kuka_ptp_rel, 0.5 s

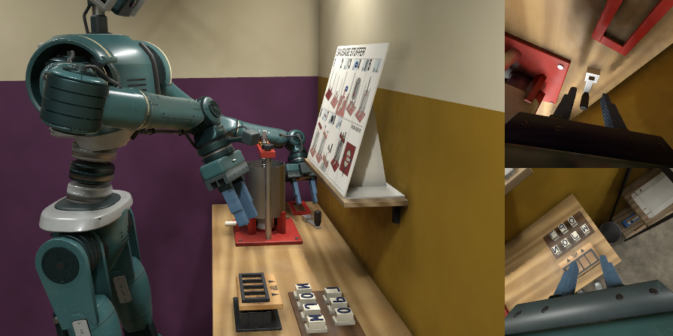R joints 85 70 -100 136 -127 78 86, 392 -266 1025, 41 -10 -91, -23 -97 0, 40. L joints 37 49 -32 48 -90 76 -89, 508 449 868, 20 -48 -86, 92 39 -1, 45. Torso joints 502. Base. Camera 504 -1284 1326, -10 98 -20, 100 9 -1

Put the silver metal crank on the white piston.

R: PTP_REL {A1 0.00, A2 -0.03, A3 0.00, A4 -0.06, A5 0.02, A6 -0.02, A7 -0.03}
L: PTP_REL {A1 0.47, A2 -0.81, A3 -0.25, A4 -1.71, A5 -0.20, A6 -0.26, A7 -1.03}
